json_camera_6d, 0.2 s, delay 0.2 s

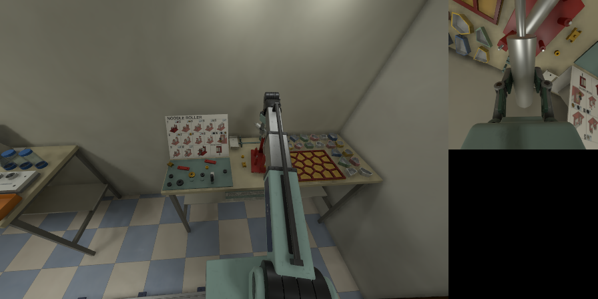R 258 -120 963, 5 64 76, -83 45 -32, 39. Base. Camera 791, 0 -72 -69
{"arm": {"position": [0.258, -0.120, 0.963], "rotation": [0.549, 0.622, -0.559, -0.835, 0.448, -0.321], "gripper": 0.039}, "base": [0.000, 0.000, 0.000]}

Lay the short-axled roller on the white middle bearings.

{"arm": {"position": [0.271, -0.097, 0.934], "rotation": [0.234, 0.702, -0.673, -0.972, 0.193, -0.136], "gripper": 0.027}, "base": [0.000, 0.000, 0.000]}
